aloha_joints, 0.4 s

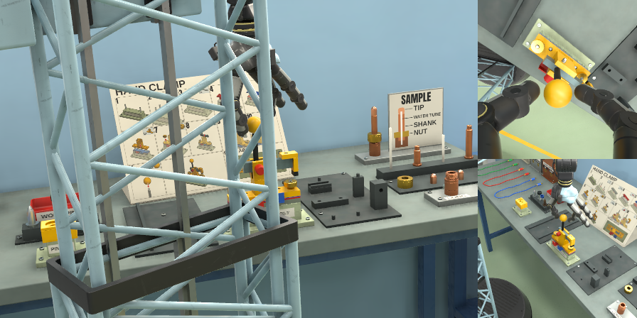R joints 47 52 -18 129 89 14 -68, 265 -413 227, 0 0 -100, 20 -98 0, 42, tips 0 -34 175, 30 124 157, 0 31 178, -30 125 157. Torso joints 898. Camera -952 478 585, 79 -55 -28, -59 -81 -7
[0.820, 0.900, -0.313, 2.258, 1.549, 0.243, -1.192, 0.27, 0.000, -0.034, 0.175, 0.030, 0.124, 0.157, 0.000, 0.031, 0.178, -0.030, 0.125, 0.157, 0.898]

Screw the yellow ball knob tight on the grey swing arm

[0.830, 0.899, -0.303, 2.256, 1.544, 0.238, -1.871, 0.27, 0.000, -0.034, 0.175, 0.030, 0.124, 0.157, 0.000, 0.031, 0.178, -0.030, 0.124, 0.157, 0.900]
